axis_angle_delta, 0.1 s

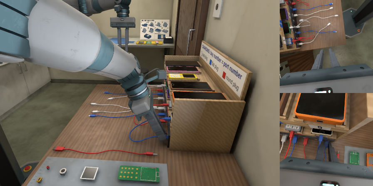R 677 -290 33, 43 -11 -90, -26 -97 0, 15. L 605 228 209, -5 -20 -98, -96 26 0, 24. Camera 524 -717 416, 16 88 -45, 98 -18 0

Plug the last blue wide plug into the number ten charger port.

right position: 0.0 0.0 0.0; rotation: -0.61 0.60 -0.52 0.1; gripper: 3.0
